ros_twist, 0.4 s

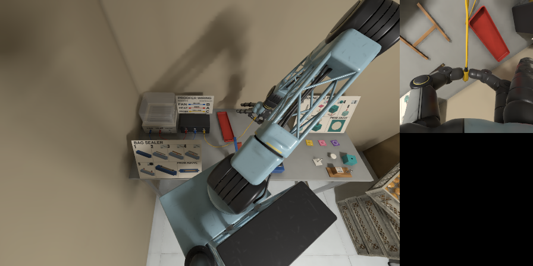R 378 -500 222, 23 2 -97, 92 33 22, 8, tips 0 -17 158, 30 118 163, 0 14 160, -30 124 157. Base. Head -32 57. Camera 0 166 1094, 46 -28 -84, -52 -85 0

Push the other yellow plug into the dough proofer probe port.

twist: {linear: {x: 0.069, y: 0.134, z: 0.019}, angular: {x: 0.03, y: -0.10, z: 0.19}}
gripper: {position: 0.000}
thumb: {thumb_x: 0.000, thumb_y: 0.000, thumb_z: 0.000}
index: {index_x: 0.000, index_y: 0.000, index_z: 0.000}
middle: {middle_x: 0.000, middle_y: 0.000, middle_z: 0.000}
ring: {ring_x: 0.000, ring_y: 0.000, ring_z: 0.000}
cmd_vel: {linear: {x: 0.000, y: 0.000}, angular: {z: 0.000}}
head: {pan: 0.00, tilt: 0.00}
